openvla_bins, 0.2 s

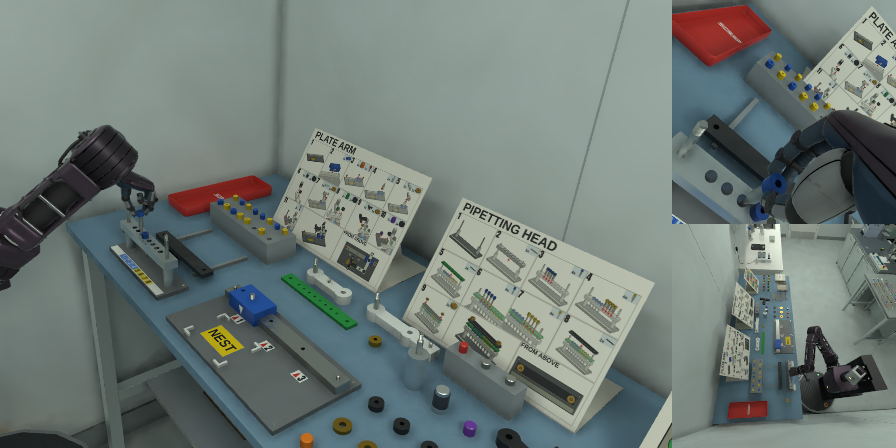R -461 -31 1432, -6 89 46, 76 -25 59, 12, tips 13 27 104, 20 52 105, 6 51 104, -8 35 50, -18 34 45. Base. Camera 800, 7 -89 -45

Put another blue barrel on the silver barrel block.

126 145 135 128 128 128 0 128 128 128 128 128 128 128 128 128 128 128 128 128 128 128 128 128 128
